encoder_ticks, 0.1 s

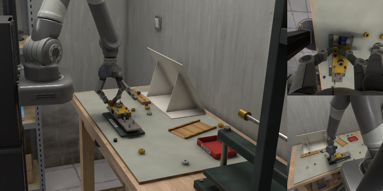R joints -46 22 -12 137 7 25 8, 357 206 106, 0 1 -100, 99 14 0, 20, tips 0 -23 175, 30 117 164, 0 21 177, -30 114 166. Torso joints 883. Base. Camera 55 -1498 707, 25 91 -32, 97 -25 3
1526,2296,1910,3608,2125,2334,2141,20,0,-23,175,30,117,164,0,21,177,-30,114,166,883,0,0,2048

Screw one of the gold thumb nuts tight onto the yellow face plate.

1530,2293,1911,3615,2127,2330,2139,27,0,-27,177,30,122,160,0,24,178,-30,122,160,883,0,0,2048
